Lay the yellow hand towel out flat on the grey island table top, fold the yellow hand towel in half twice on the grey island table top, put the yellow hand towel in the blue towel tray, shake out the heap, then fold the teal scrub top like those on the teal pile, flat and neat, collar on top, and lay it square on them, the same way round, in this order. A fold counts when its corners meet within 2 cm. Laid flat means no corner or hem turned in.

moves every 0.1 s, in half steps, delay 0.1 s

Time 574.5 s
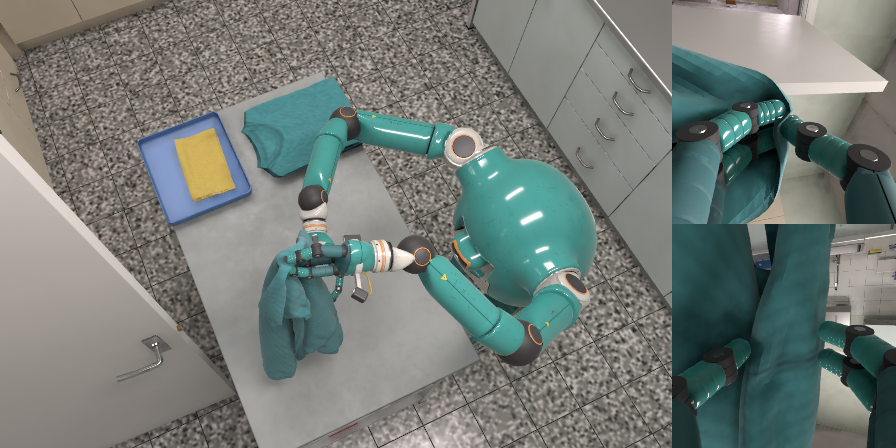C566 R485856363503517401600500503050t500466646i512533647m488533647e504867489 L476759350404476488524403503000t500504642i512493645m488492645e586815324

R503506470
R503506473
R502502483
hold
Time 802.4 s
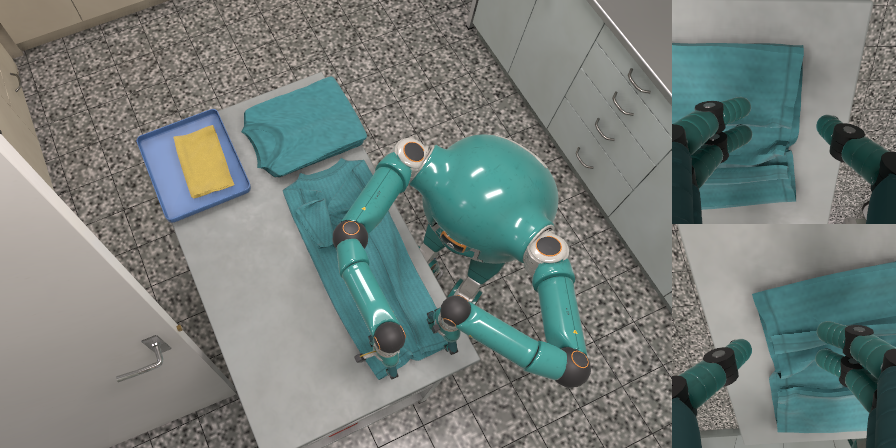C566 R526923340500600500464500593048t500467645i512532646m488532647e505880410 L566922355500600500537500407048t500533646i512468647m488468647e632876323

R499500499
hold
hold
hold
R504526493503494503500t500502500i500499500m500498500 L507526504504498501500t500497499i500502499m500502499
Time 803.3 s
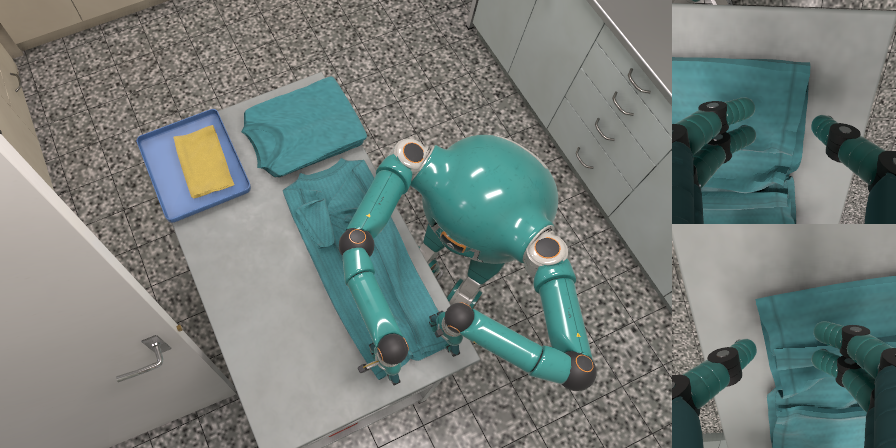C566 R528935337497600506455494589040t500471645i512529646m488528646e511887405 L570935356498600506539506408040t500529645i512471646m488472646e638882321

R501530499 L503532503501500501500
R500526500500500500500t500497501 L499526501
R501526499 L500524503m500499500
R501516499 L500514500
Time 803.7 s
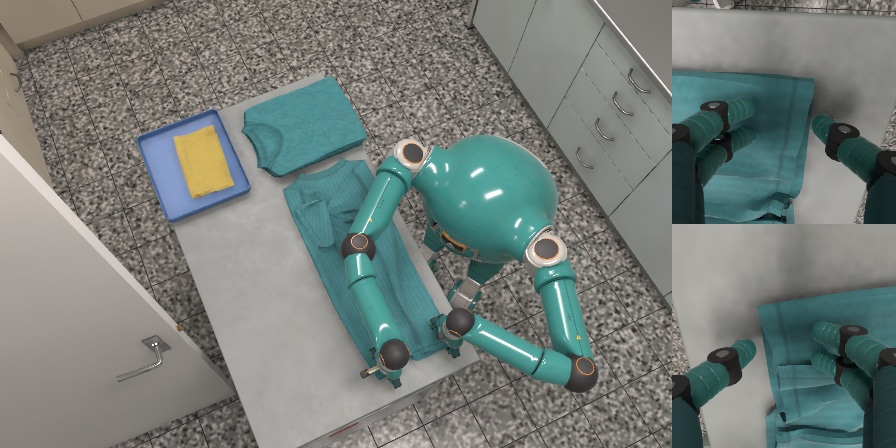C566 R528941337497600506454493589041t500470645i512528646m488528647e510890405 L570941357497600506539507408042t500530646i512471647m488471647e639885321

L500504500
hold
R500500500
hold
R500504500 L500502500
R500506500 L500504500
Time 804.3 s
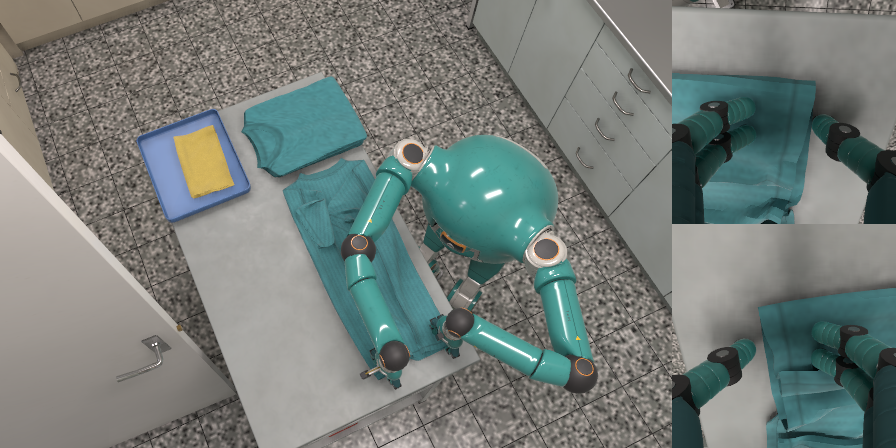C566 R528942337497600506454493589041t500470645i512528646m488528647e510890405 L570942356497600506539507408042t500530646i512471647m488471647e639886321

R499506501 L500506500
R500504500
R500504500 L500502500
hold
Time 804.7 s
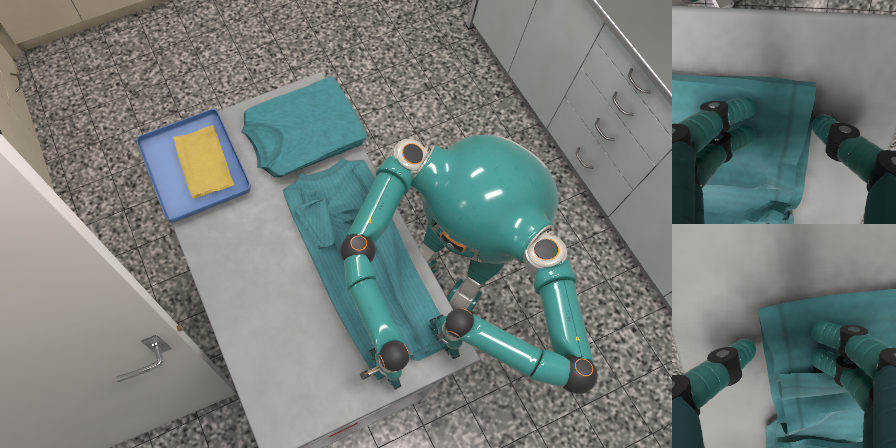C566 R528943337497600506454493589041t500470645i512528646m488528647e510891405 L570943356497600506539507408042t500530646i512471647m488471647e639886321

hold
Rm500501499
L500502500
R500502500 L500504500
R500504500m500501500 L500504500
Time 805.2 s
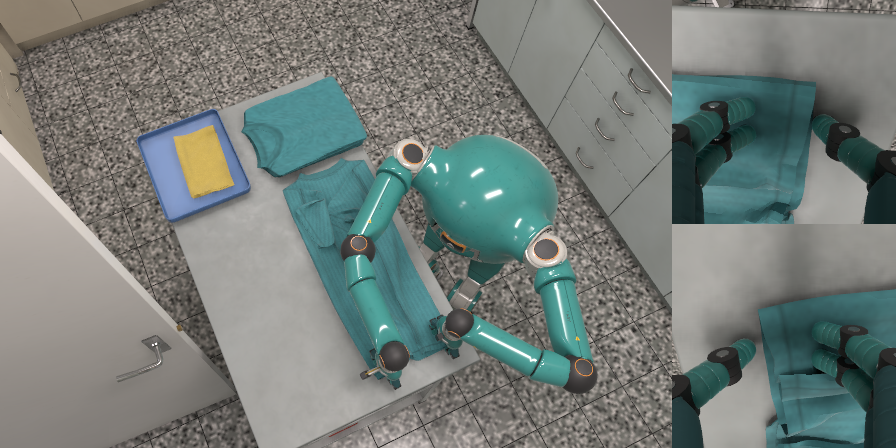C566 R528943337497600506454493589041t500470645i512528646m488529646e510891405 L570943356497600506539507408042t500530646i512471647m488471647e639886320

R500506500 L500506500
R500508500 L500506500
Li500500499
R499508501 L500506500
Rt500499501i500501501m500501501
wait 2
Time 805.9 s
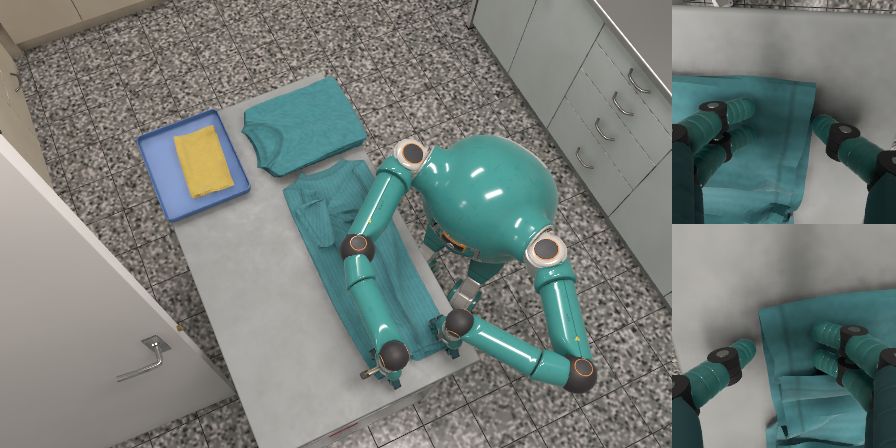C566 R528944337497600505454494589041t500470646i512529647m488529647e510891405 L570943357497600506539507408042t500530646i512471646m488471647e639887320

Rt500500501i500500501m500500501 Lt500497500i500503501m500503500
Rt500505499i500496499m500496499 Lt500493498i500504499m500505499
R500508500t500512497i500491498m500492498 Lt500486496i500509498m500510497
Rt500516495i500488497m500488497 Lt500482494i500513496m500514496
R500506500t500498501i500501501m500501501 L500504500t500488497i500510498m500510498
Rm500505502 L500504500t500496500i500505500m500505500
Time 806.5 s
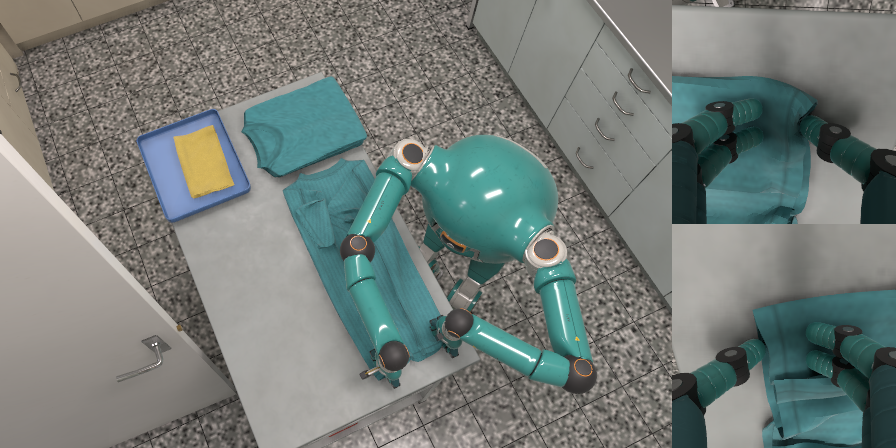C566 R528944337497600506454493589021t500482643i512521645m488521645e510891405 L570944357497600506539507408017t500515641i512480644m488481644e639887320

Ri500507502m500508503 L500504500t500502502m500501501
R500508500t500495501i500507502m500507502 Lt500503503i500500502m500500502
L500506497t500503502i500499501
R500508500t500496501i500505501m500505501 Lt500503502i500498502m500499502
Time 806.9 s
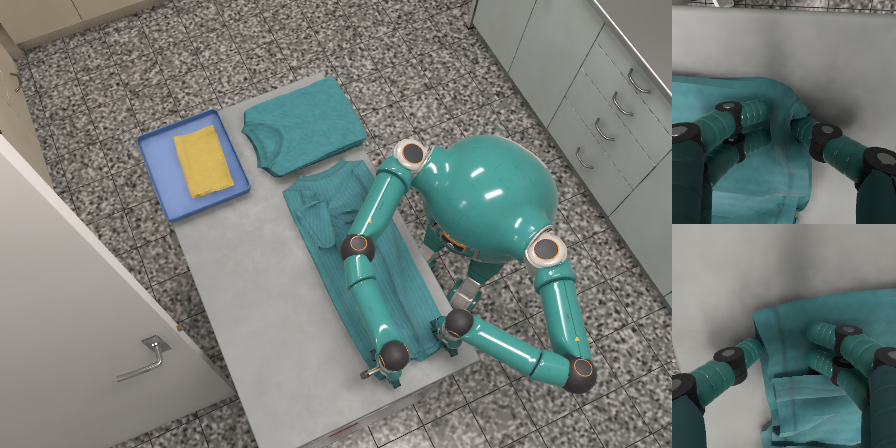C566 R528944337497600506454493589034t500474645i512526647m488526646e510891405 L570944357497600506539507408015t500516643i512483645m488483645e639887320

Rt500499500i500501500m500501500 Lm500499501
Rt500507499i500494499m500494499 Lt500503501i500497501m500497501
Rt500514496i500488497m500489497 Lt500506501i500496501m500495501
Rt500517494i500486496m500486496 L500506500t500507501i500494501m500494501
Rt500513495i500488497m500488497 Lt500508502i500494502m500493502
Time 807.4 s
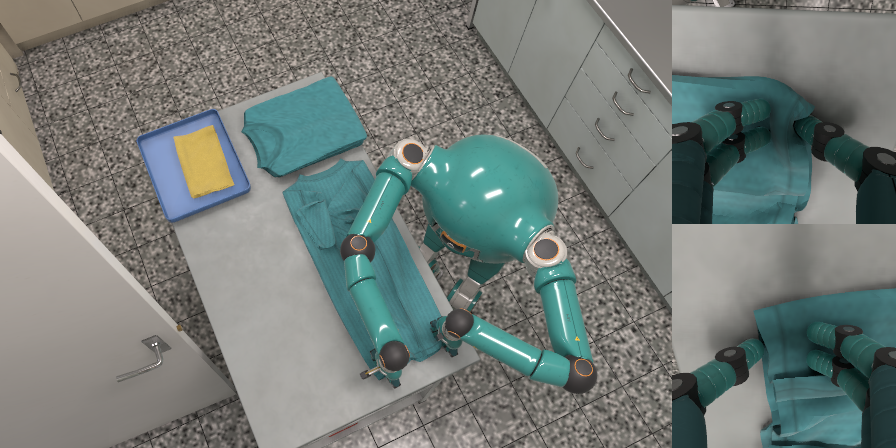C566 R528944337497600506454493589021t500482643i512520645m488520645e510891405 L570944357497600507539507408020t500519644i512481645m488482645e639887320

Rt500504500i500495500m500495500 L500506500t500507501i500494502m500494502
Rt500498502i500499501m500499501 Lt500507502i500495502m500494502
R499506499t500496503i500501502m500502502 L501506499t500506501i500495501
Lt500505501i500495501m500495501
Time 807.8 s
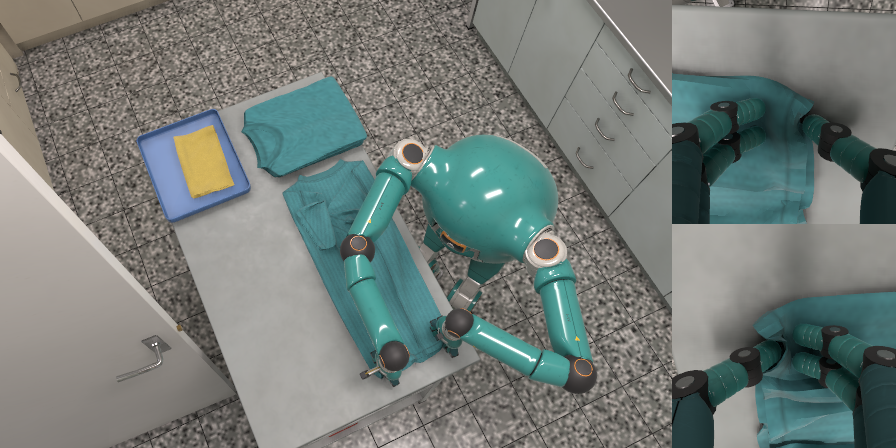C566 R528944337497600506454493589009t500488642i512514644m488514644e510891405 L570944357497600506539507408029t500523645i512478646m488478646e639887320

Rt500497502i500502502m500502502 Li500496501m500495501
Rt500497502m500503502 L500506500t500501501i500498501m500498501
Rt500496502i500503502m500504502 Lt500496499i500503499m500504499
Rt500494502i500505502m500506502 Lt500489497i500509498m500509498
Rt500494501i500506502m500507502 Lt500483494i500513496m500513496
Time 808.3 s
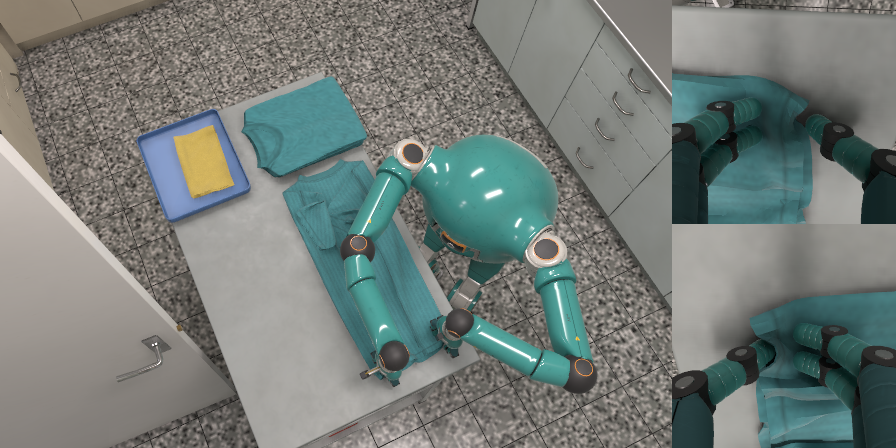C566 R528944337497600506454493589014t500484645i512515645m488514645e510891405 L570944357497600506539507408030t500524645i512477646m488477646e639887320

Rt500494501 L500504497t500485495i500512497m500512497
R500508500t500494501i500506502m500507502 Li500509498m500509498
Rt500495501i500507502 L499504499t500498500i500504500m500504500
R500508500m500506502 Lt500502502i500501501m500501501
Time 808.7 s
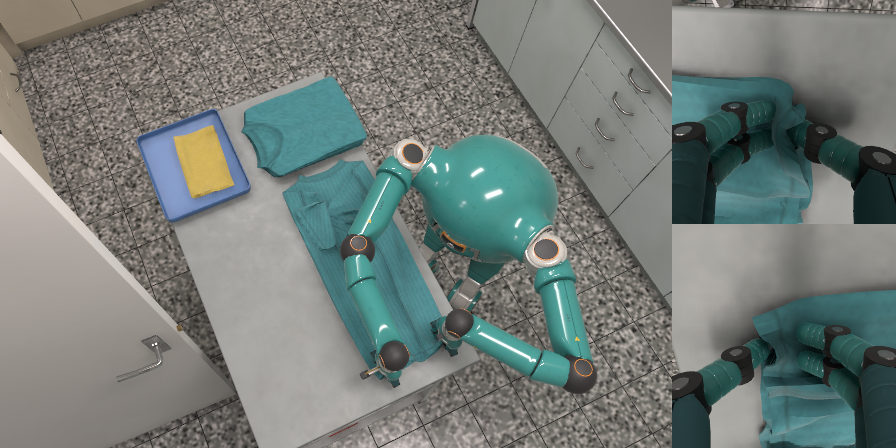C566 R528944337497600506454493589022t500479645i512518646m488518646e510891405 L570944357497600507539507408003t500509640i512488643m488489643e639887320

Rt500496501i500506502m500506502 L500506500t500504503i500499502m500499502
R499508499i500506501 Lt500504503i500498502m500498502
Ri500505501 Lt500503502
hold
Rt500503501i500498501m500499501 Lt500502501i500497502
R499506501t500504499i500497500m500497500 L499506499t500502501i500496502m500496502
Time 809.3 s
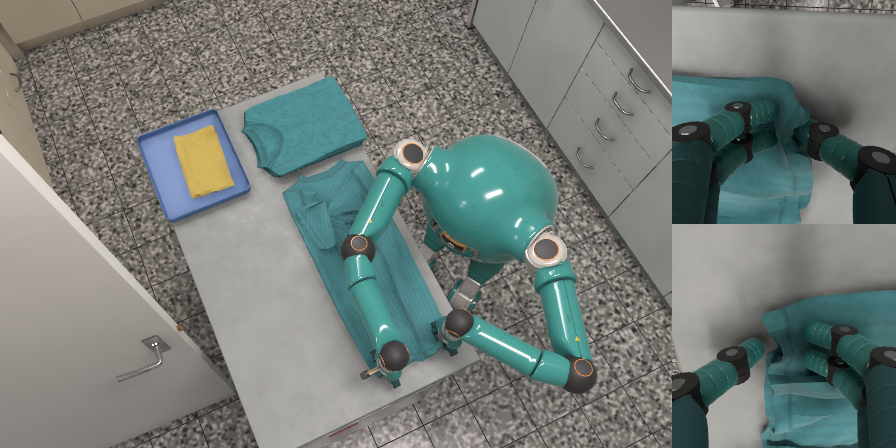C566 R528944337497600506454493589028t500477646i512522647m488521647e510891405 L570944357497600506539507408008t500513644i512488644m488489644e639887320

Rt500511497i500492498m500492498 Lt500504501i500495502m500494502
R499508499t500517493i500486495m500486495 L500506500t500505501i500494502m500494502
Rt500515494 Lt500505501i500494502m500493502
Rt500494503i500503502m500504502 L500506500t500505501i500493502m500493502
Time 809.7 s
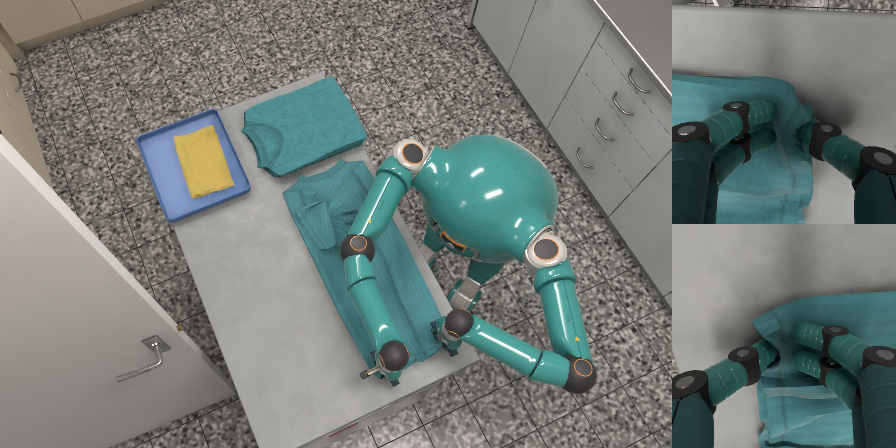C566 R528944337497600506454493589005t500490642i512513644m488512644e510891405 L570944357497600506539507408012t500516645i512487645m488487645e639887320

R501504499t500490505m500507504 Lt500502501i500496502m500496502
R500506500t500498502i500501502m500501502 L500504500t500494499i500502500m500503500
Rt500510497i500494499m500495499 Lt500487496i500508498m500508498
Rt500514494i500491497m500492497 L500506500t500484493i500511496m500511496
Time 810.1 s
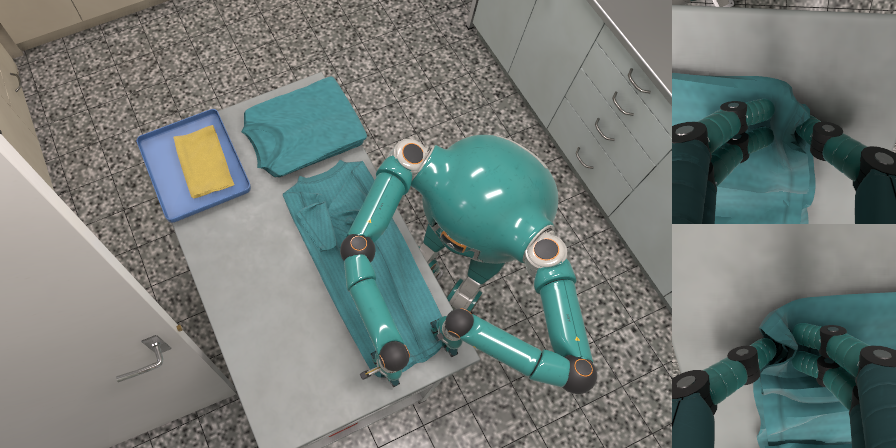C566 R528944337497600506454493589006t500488644i512512645m488512645e510891405 L570944357497600507539507408008t500512644i512487645m488487645e639887320

Rt500509496i500493498m500494498 Lt500488495i500510497m500510497
Rt500503500i500497500m500497500 Lt500495498i500505499m500505499
Rt500500501i500499501m500499501 Lt500498500i500503500m500503500
Rt500499501i500500501m500500501 Lt500500501i500501500m500501500
Rt500499501 Lt500501501i500500501m500500501
Rt500499501i500500501
R501506499t500503499i500498500m500498500 Lt500495498i500504499m500504499
Rt500508496i500494498m500494498 L500504497t500488495i500510497m500509497
Rt500508496i500493498m500493498 Lt500486493i500511496m500511496
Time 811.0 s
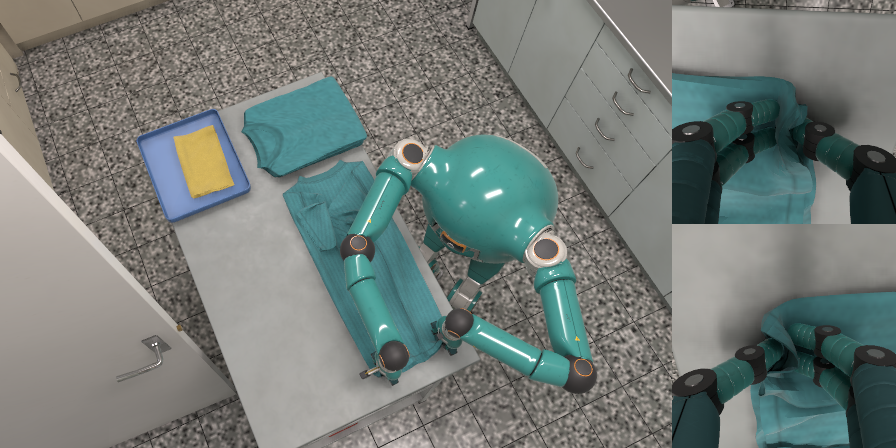C566 R528944337497600506454493589001t500492643i512510645m488510645e510891405 L570944357497600507539507408002t500509643i512490645m488490645e639887320

R501504499 Li500511496m500511496
Rt500513494i500490496m500490496 Lt500486493i500512495
Rt500514493i500489496m500489496 L501502499
hold
Lm500511495
Rt500514493i500489495
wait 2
R494494503499502499500m500489496 L497492506
R485480511497504497500 L494478513499500499500
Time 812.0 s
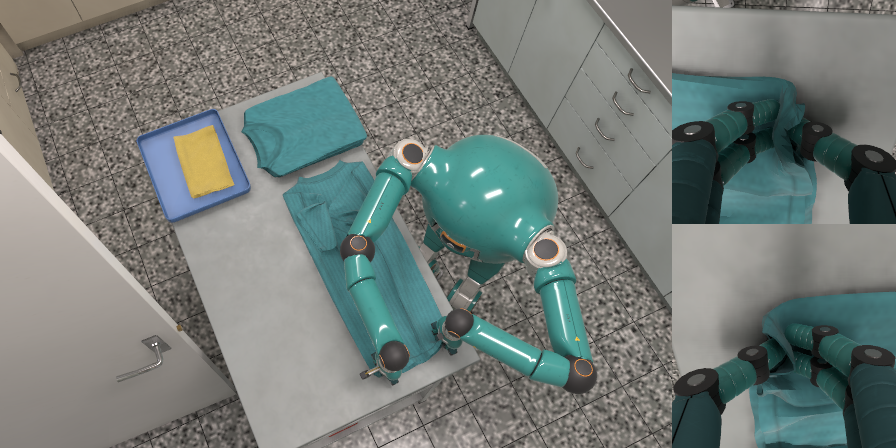C566 R528943337497600506455494589000t500493643i512509645m488508645e509891406 L570943357497600507539507408001t500509643i512490645m488491645e638887320

R478468515497506497500 L491468519496502499500
R481464518497508497500t500514493i500489496 L490466520494502497500
R484466521496506499500 L488466522
R483468525497504500500 L487468523499502499500
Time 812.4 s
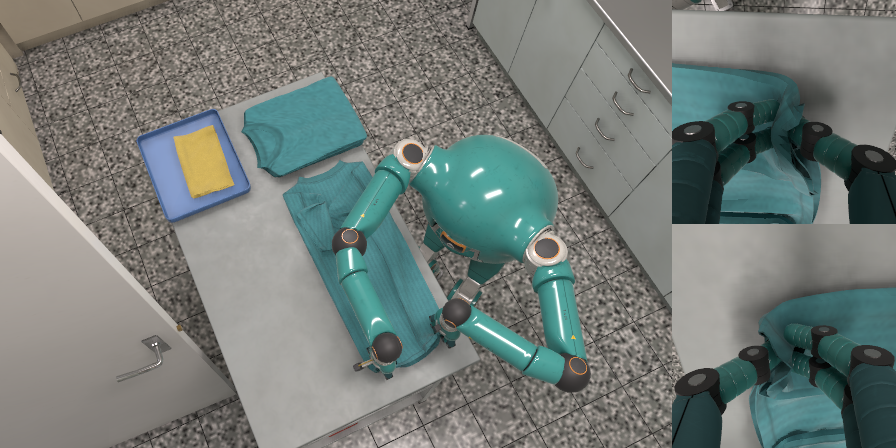C566 R524936341499600503459497591000t500493643i512508645m488507645e503888410 L568936361499600503538504408001t500509643i512490645m488491645e633883321

R480470528499504499500i500489495m500489495 L486468525499502499500
R479470529 L486468528
R479468529499502499500 L487468529499500499500
R482468529499502499500 L490468529
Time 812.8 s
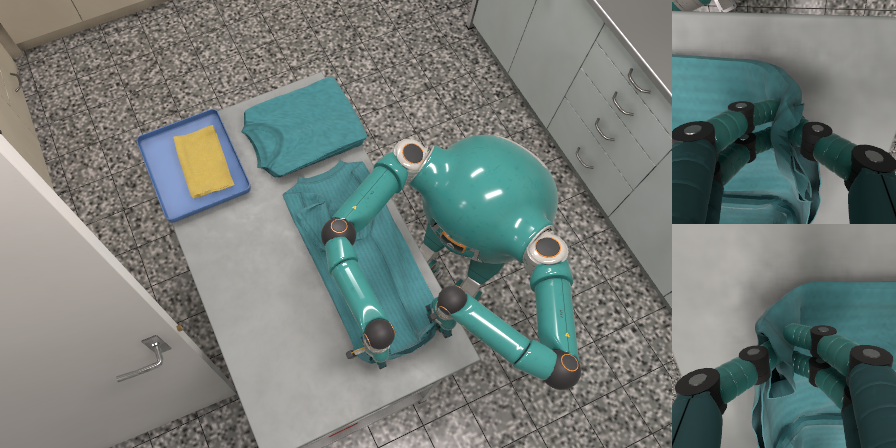C566 R519930347499600501461499592000t500493643i512508645m488507645e496884416 L565929367500600502537502407001t500509643i512490645m488491645e626879323

R482468529500504500500 L490466529499500499500
R482468529500504500500 L489468527499502499500
R480468528499502499500 L489468527
R480470528499502499500 L487468526e475472515
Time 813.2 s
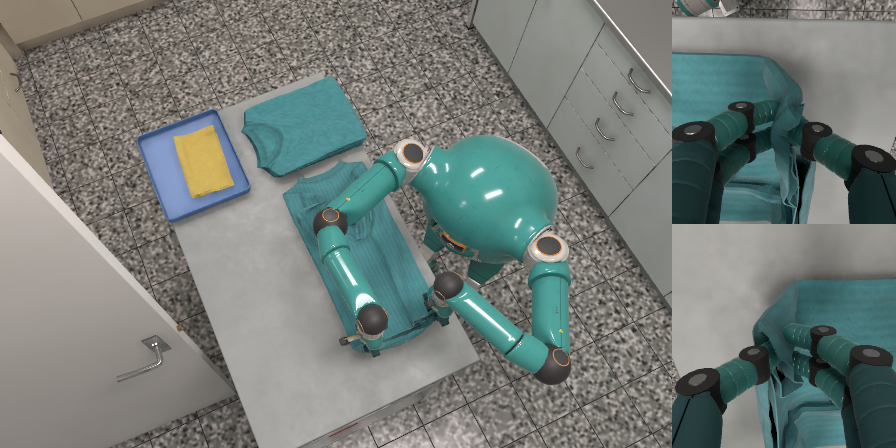C566 R516923352500600500463499593000t500493643i512508645m488507645e492882420 L563923372500600501537501407001t500509643i512490645m488491645e621876324

R487478520e487480523 L491478519499500499500
R495490509
hold
hold
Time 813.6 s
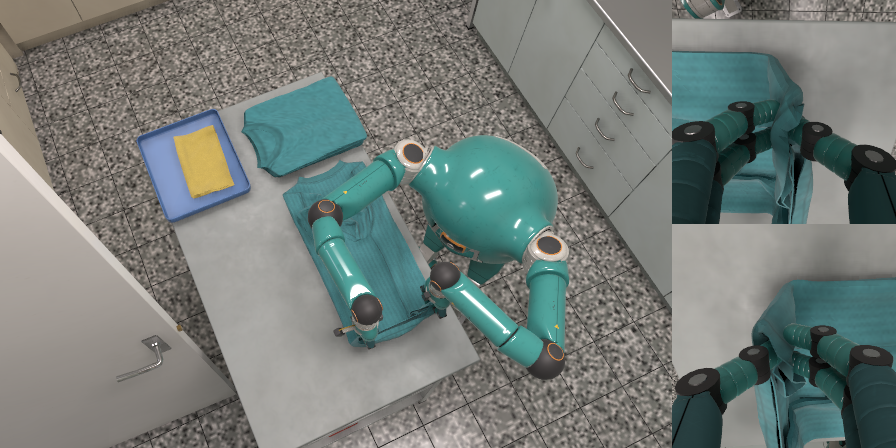C566 R513920356500600500463500593000t500493643i512508645m488507645e489879424 L561919375501600501537500407001t500509643i512490645m488491645e617873327

hold
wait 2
R494482519499500499500 L493482520497500500500
R485464538496500499500e475474542 L485464540
R478454551494502497500e472462555 L480456549496502499500
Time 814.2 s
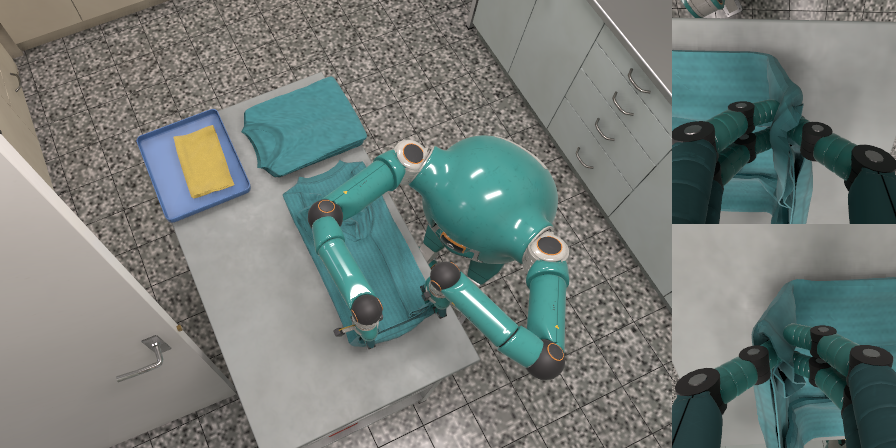C566 R513917358501600499463501593000t500493643i512508645m488507645e487876428 L560917378501600500537499407001t500509643i512490645m488491645e613870329

R480456552496502499500 L480458546496500499500
R481460548496500499500 L482460543496500499500
R481458545 L484458545496500499500
R481458548497500497500 L482458546496500499500
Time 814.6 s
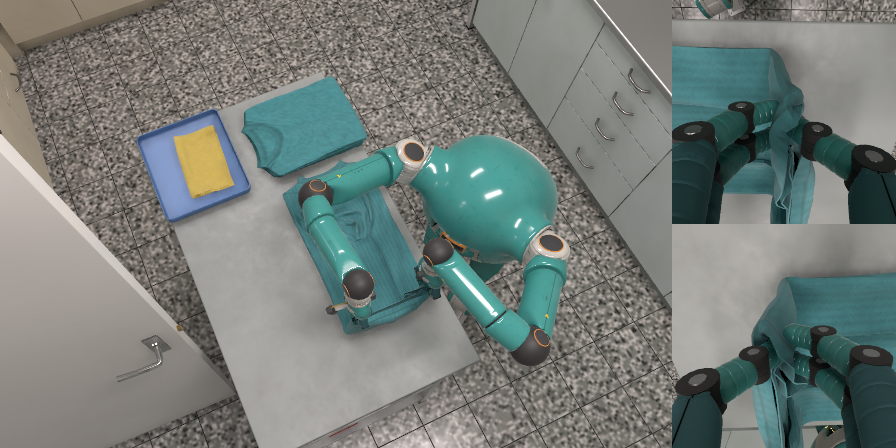C566 R508908369501600495464505593000t500493643i512508645m488507645e481871439 L556907388501600497536496407001t500509643i512490645m488491645e603862336

R481456548497500497500 L481458548496500499500
R481456548496500499500e489468554 L480460546496500499500
R483458549496500499500 L480460546496500499500
R480462555496500499500e487478562 L479462553496500499500
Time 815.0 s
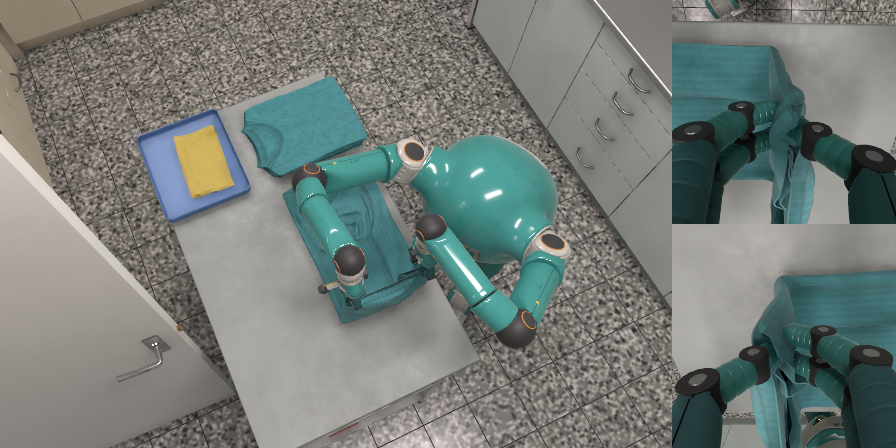C566 R504898379503600492464509593000t500493643i512508645m488507645e478866451 L552898398503600493536493407001t500509643i512490645m488491645e595855346

R475468561496500496500 L476466562494502497500m500511496
R471468565496500496500 L474466568493502499500
R471468565497500497500 L472466569494500500500
R472466564496500499500 L474466568496500499500e470470578
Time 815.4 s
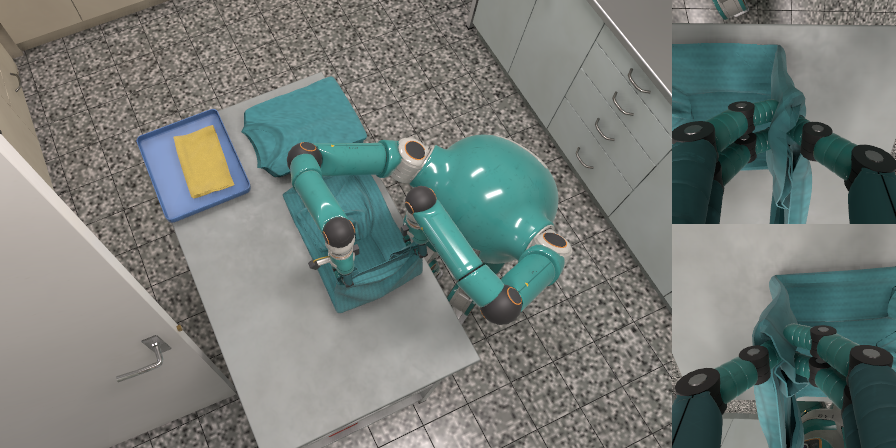C566 R498891392505599488464513593000t500493643i512508645m488507645e475865465 L547891411504599489535488407001t500509643i512490645m488491645e586848361

R473466565494500497500 L475468566494500497500
R472466567494500497500 L473468565494500497500
R475468564496500499500 L475470561496500499500
R486480539 L486484536
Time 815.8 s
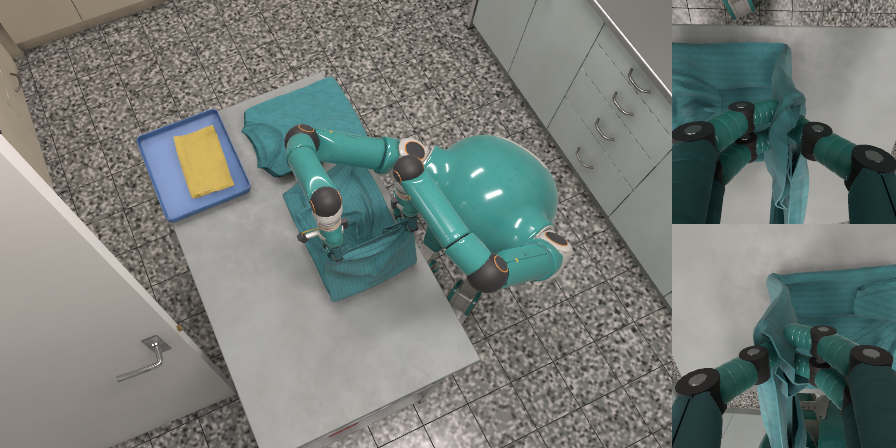C566 R492884406506599484465517592000t500493643i512508645m488507645e474865479 L541884425506599485535484408001t500509644i512490645m488491645e580844378

L496496510
R500500497 L500500497
hold
hold
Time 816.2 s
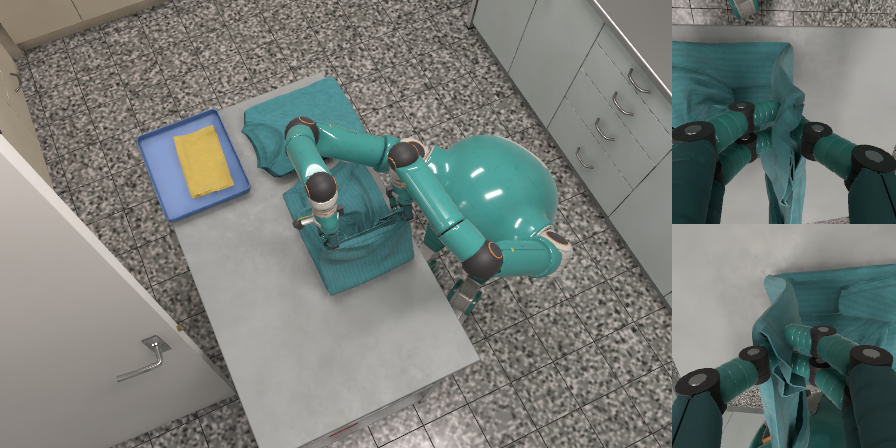C566 R492882409506598484465517592000t500493643i512508645m488507645e474865480 L540882428506599484535483408001t500509644i512490645m488491645e580844380

hold
hold
hold
hold
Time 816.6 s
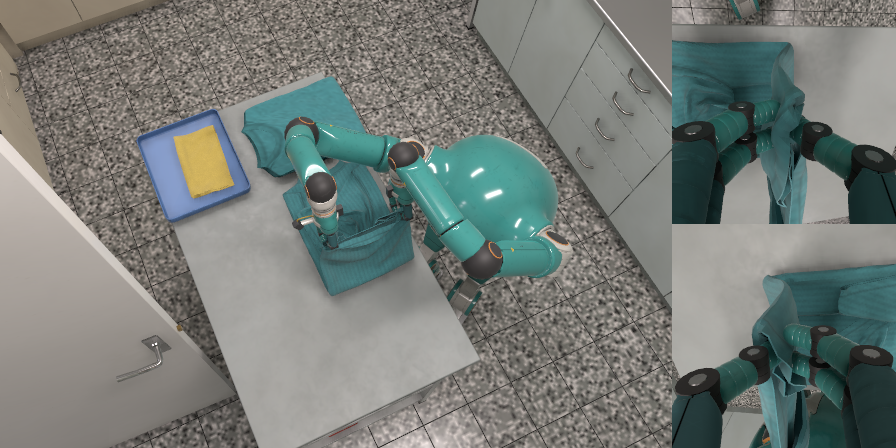C566 R491882409506598484465517592000t500493643i512508645m488507645e474865480 L540882428506599484535483408001t500509644i512490645m488491645e580843380

hold
hold
hold
hold
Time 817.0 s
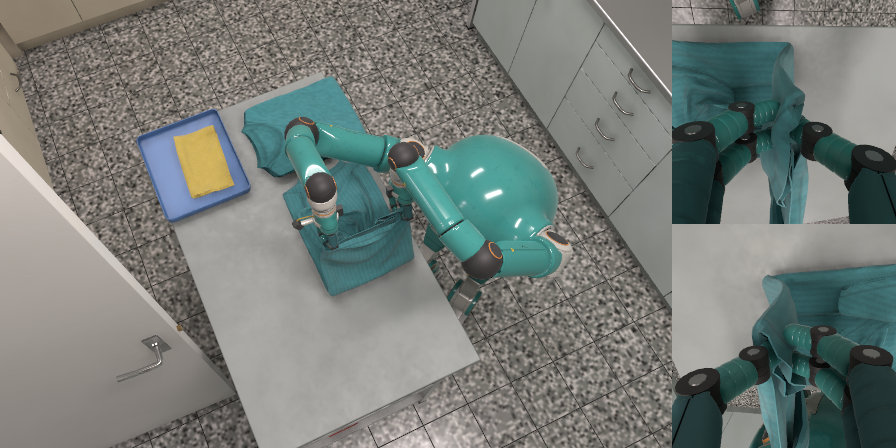C566 R491882409506598484465517592000t500493643i512508645m488507645e474865480 L540882428506599484535483408001t500509644i512490645m488491645e580844380

hold
hold
R501500499 L500498497
R501500496 L501498496 B499498500
R503500494 L503500494
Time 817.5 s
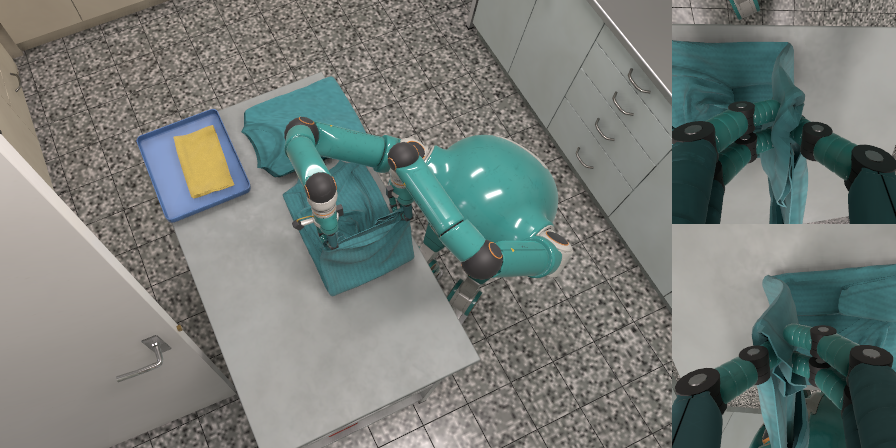C566 R491882409506598484465517592000t500493643i512508645m488507645e474865480 L540882428506599484535483408001t500509644i512490645m488491645e580843379

R501500496 L504500496 B498497500
R504500493e503494497 L504500493 B498496500
R505500488 L504500490 B498495500
R504500490 L504500490 B498495500
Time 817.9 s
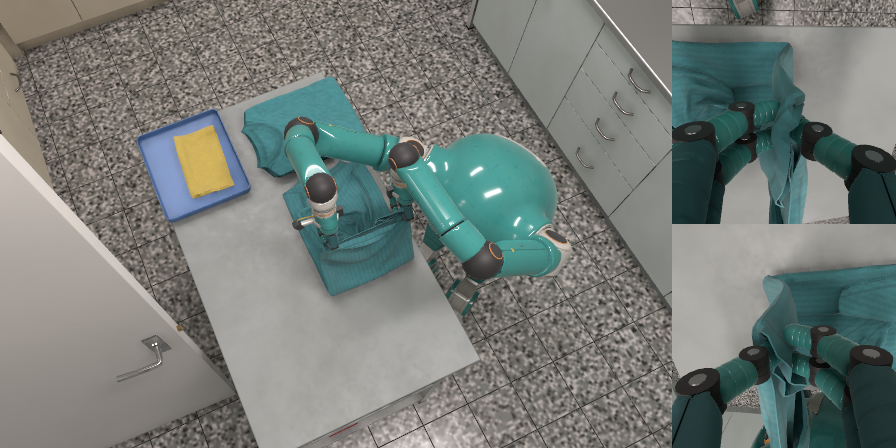C566 R492882409506598484465517592000t500493643i512508645m488507645e474865480 L540882428506599484535483408001t500509644i512490645m488491645e580844379

R504500487 L504500487 B497494500
R506498487 L506500484 B496493500
R508498485 L508500485 B496492500
R506500484 L508500485 B496492500
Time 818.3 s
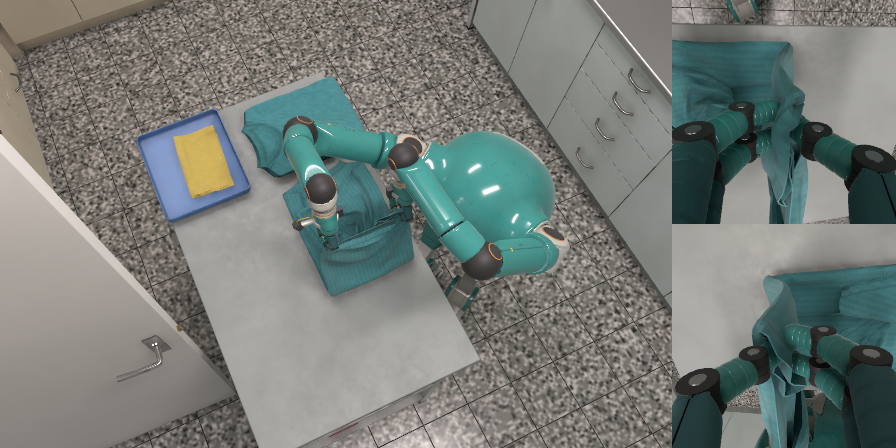C566 R491882409506599484465517592000t500493643i512508645m488507645e473864480 L540882428506599484535483408001t500509644i512490645m488491645e580844379

R506500481 L506500481e512496487 B496491500
R509500478 L506500478 B495490500
R509500478 L509498478 B495490500
R509500478 L510498480499500499500 B494490500
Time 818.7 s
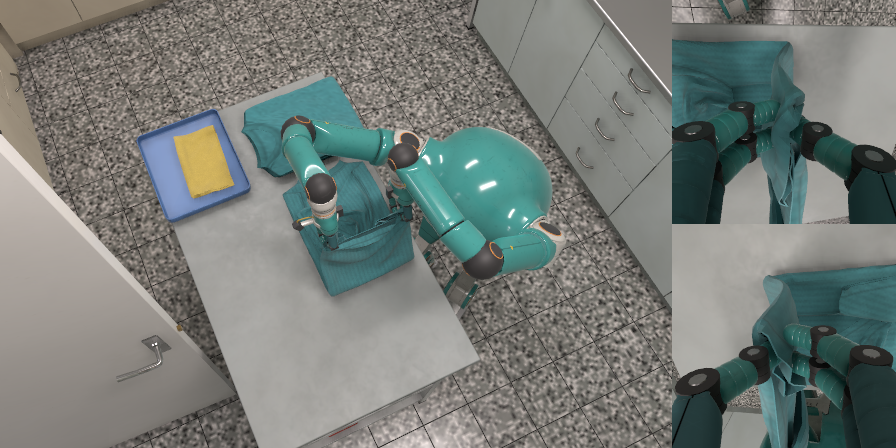C566 R491882409506599484465517592000t500493643i512508645m488507645e472864480 L539882428506599484535483408001t500509644i512490645m488491645e580844380

R510500477 L512500475 B494489500
R512500475 L510500474 B494488500
R510500474 L510500474 B494487500
R509500473 L510500474 B494487500
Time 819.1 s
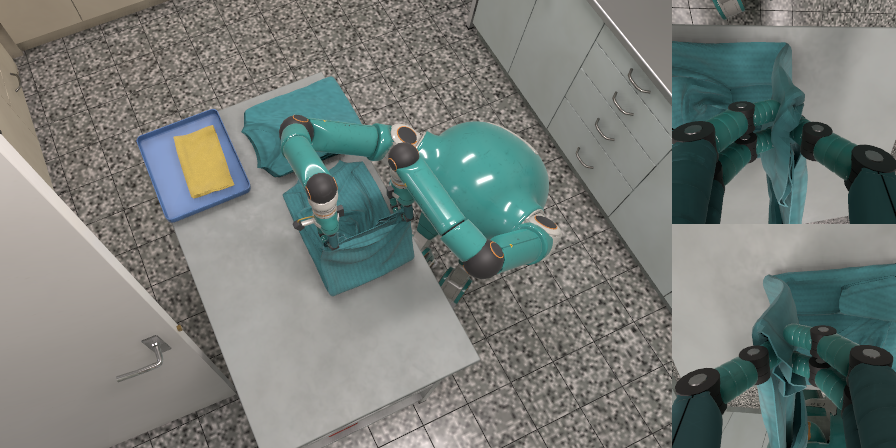C566 R492882409506599484465517592000t500493643i512508645m488507645e470863480 L540882428506599484535483408001t500509644i512490645m488491645e580844380

R511500473 L511500473 B493487500
R513500471e509490478 L513500471 B493486500
R513500471 L513500471 B493486500
R513500471 L511500473 B493486500
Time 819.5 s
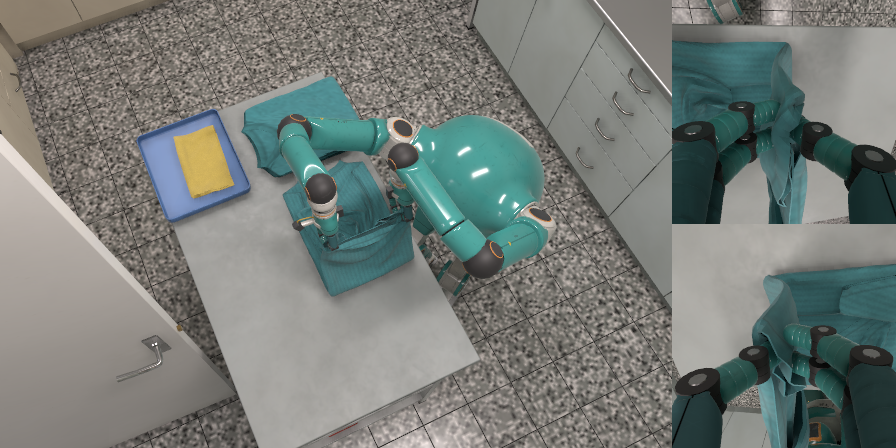C566 R492882409506599484465517592000t500493643i512508645m488507645e469861480 L540882428506599484535483408001t500509644i512490645m488491645e581845381

R513500468 L511500470 B493485500
R514500467 L514500467 B492485500
R513500468 L513500468e523500475 B492485500
R514500470 L514500470 B492485500
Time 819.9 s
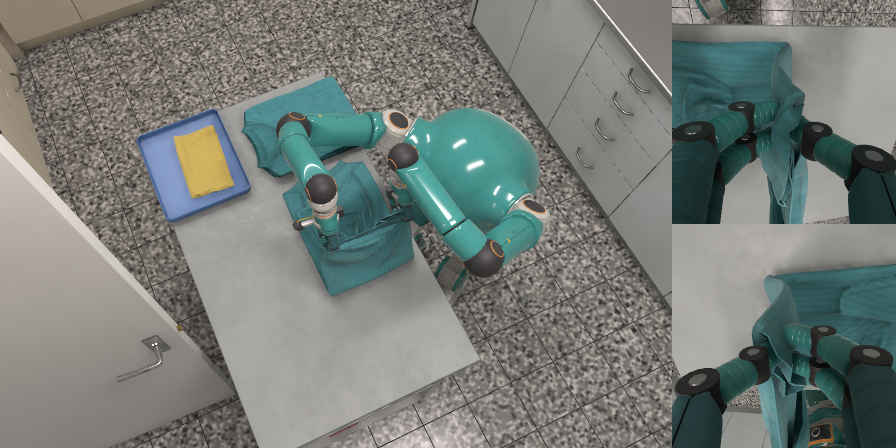C566 R491882408506599484465517592000t500493643i512508645m488507645e469860481 L540882427506599484535483408001t500509644i512490645m488491645e582846382

R513500468 L514498467 B492484500
R511502467 L512500465 B492484500
R513500468 L513500468 B492484500
R515498468 L514500470 B492484500
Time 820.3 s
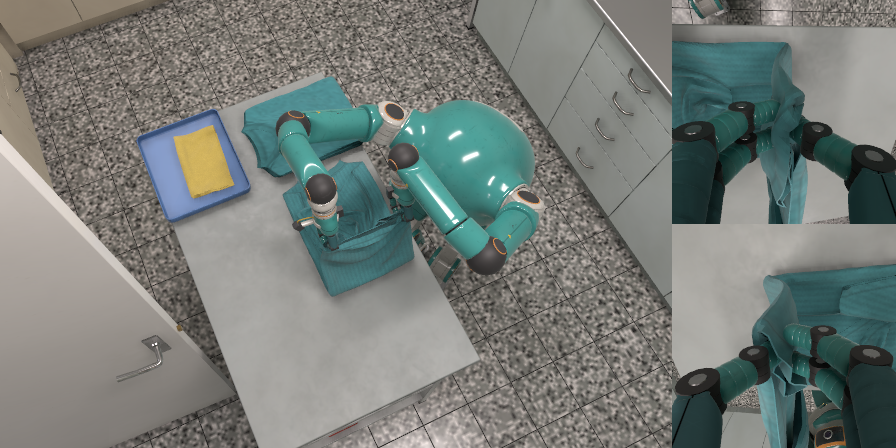C566 R491882409506599484465517592000t500493643i512508645m488507645e469860481 L540882427506599484535483408001t500509644i512490645m488491645e583847383

R515498468 L514500467 B492485501
R514500467 L514500467 B493485501
R512500465 L514500467 B493485500
R513500468 L513500468e526502483 B492484500
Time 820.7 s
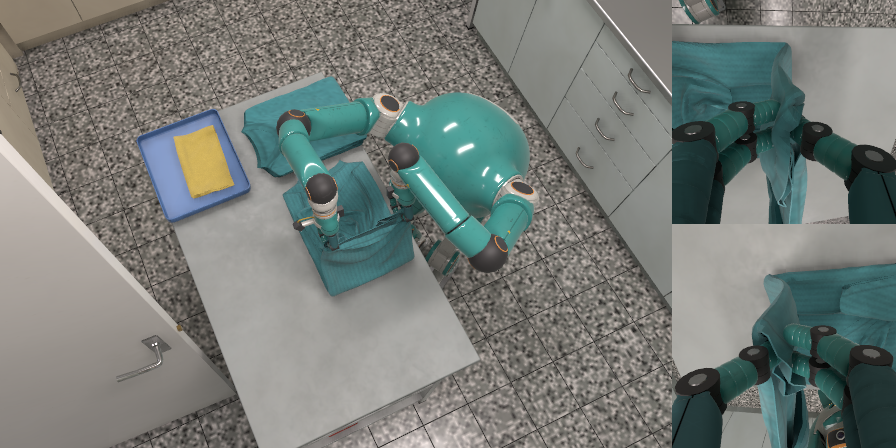C566 R492882408506599484465517592000t500493643i512508645m488507645e470859481 L540882427506599484536483408001t500509644i512490645m488491645e585850386

R513500471 L511500470 B492484500
R514500470 L514498472 B492485500
R513500468 L514500470e529500486 B493486500
R513500468 L513500468 B493486500
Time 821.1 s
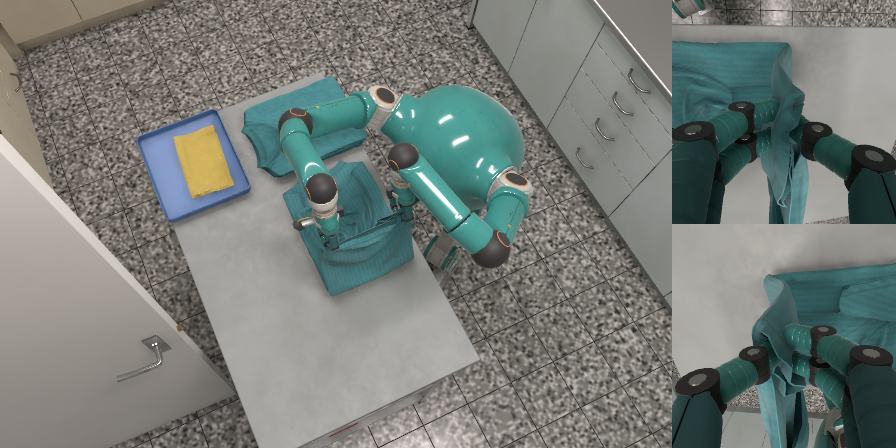C566 R492882408506599484465517592000t500493643i512508645m488507645e471859482 L540882428506599484535483408001t500509644i512490645m488491645e588850389

R513500471 L511498470e528500487 B493486500
R511500473 L511500473 B493486500
R511500473 L511500473e526500489 B493487500
R511500473 L511500473 B494487500
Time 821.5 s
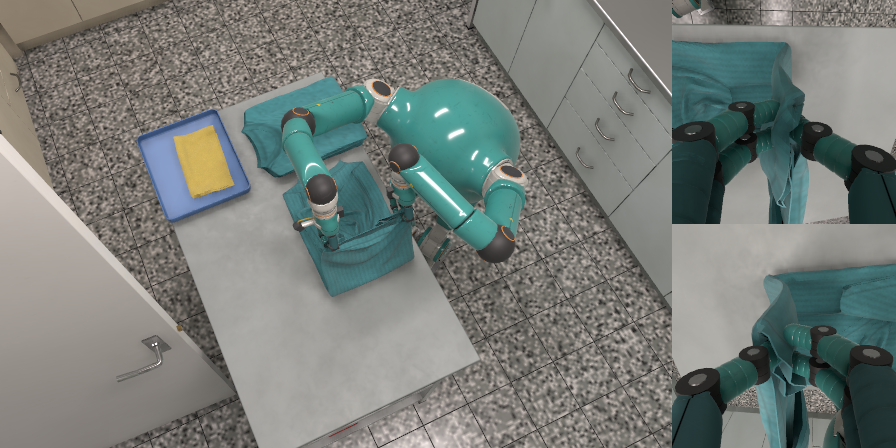C566 R492882408506599484465517592000t500493643i512508645m488507645e473858483 L540882427506599484535483408001t500509644i512490645m488491645e591850393

R510500474 L512500475 B494488500
R509500475 L509500475e522500493 B494488500
R510500477 L509500475 B494489500
R512498478 L510498480 B495489500
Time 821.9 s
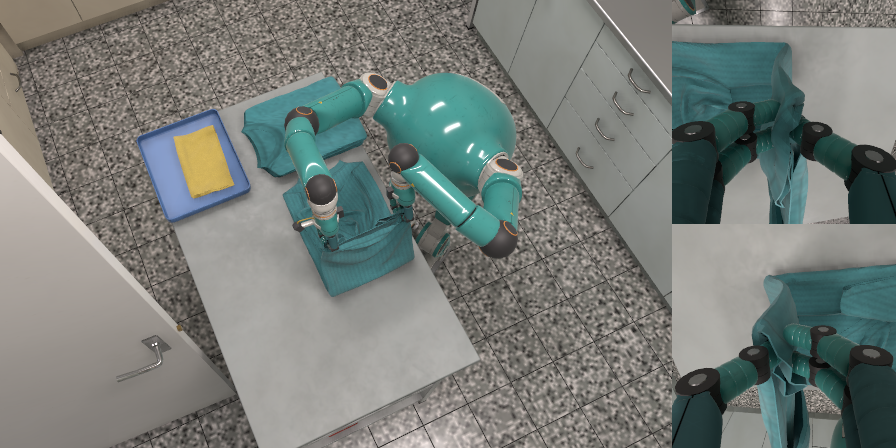C566 R492882408506599484465517592000t500493643i512508645m488507645e476858483 L540882427506599484535483408001t500509644i512490645m488491645e594851397

R509500478 L510500480e520500496 B495490500
R507502480 L507500480 B495491500
R508500483 L508500483 B495491500
R509498484 L508500483 B496492500
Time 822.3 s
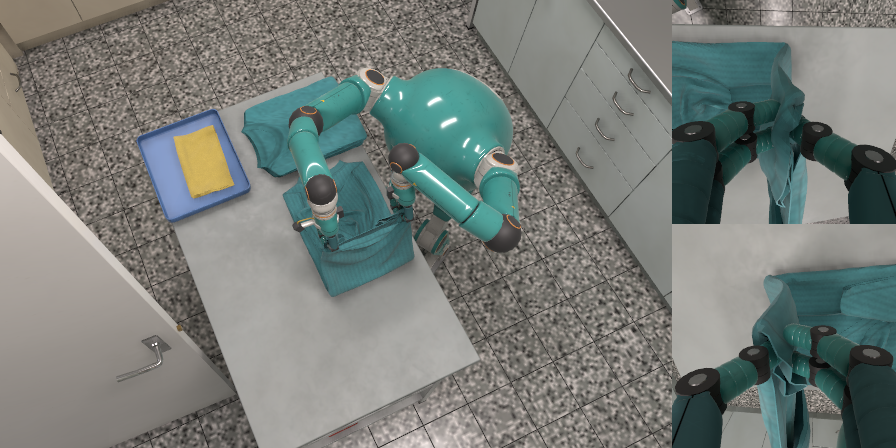C566 R492882408506599484465517592000t500493643i512508645m488507645e479858484 L540882427506598484535483408001t500509644i512490645m488491645e596851400

R506500484 L506500484e517498496 B497493500
R505500486 L505500486 B497493500
R505500486 L505500488 B497494500
R504500490 L504500490 B497495500
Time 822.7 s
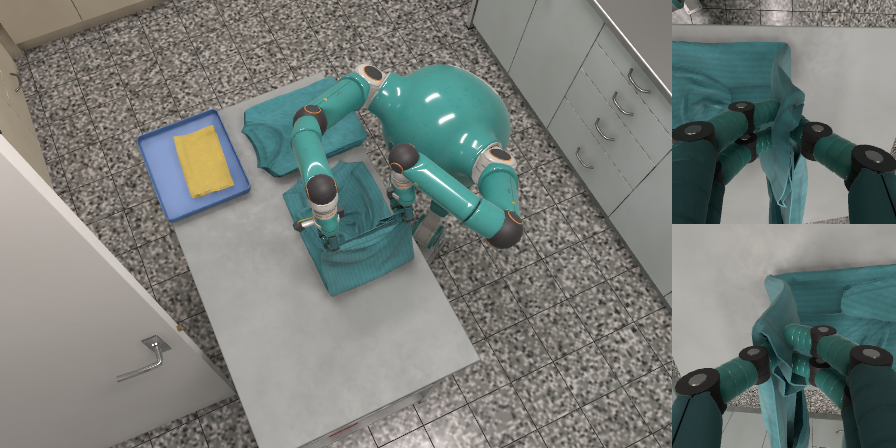C566 R492882408506599484465517592000t500493643i512508645m488507645e481858484 L540882427506599484535483408001t500509644i512490645m488491645e597851402

R505500491 L504500490 B498495500
R505500491 L502500491 B498496500
R501500493 L503500494 B498497500
Le509496502
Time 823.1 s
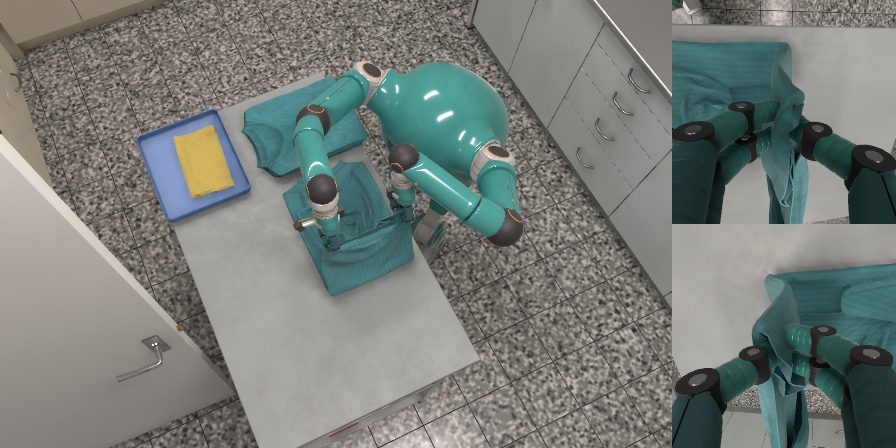C566 R492882408506598484465517592000t500493643i512508645m488507645e483858484 L540882427506599484535483408001t500509644i512490645m488491645e597852403

R501500499 L503500497 B500499500
hold
hold
R500500500
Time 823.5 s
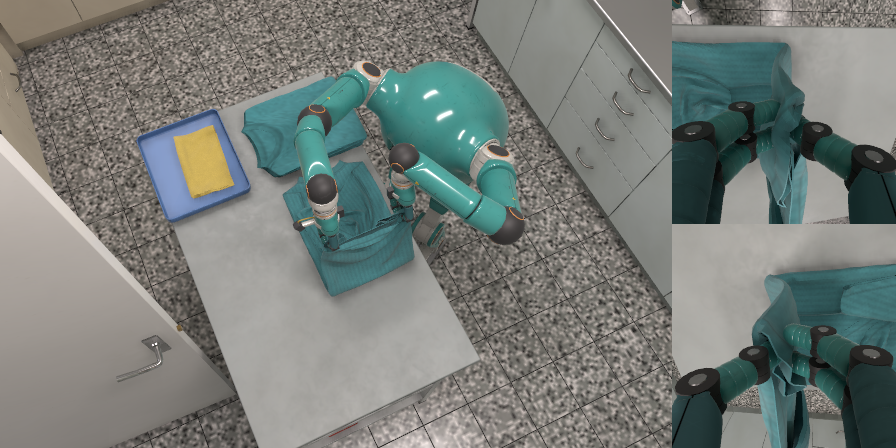C566 R492882408506598484465517592000t500493643i512508645m488507645e483858484 L540882427506598484535483408001t500509644i512490645m488491645e598851404

hold
hold
hold
R499498501499500499500 L497498503499500499500
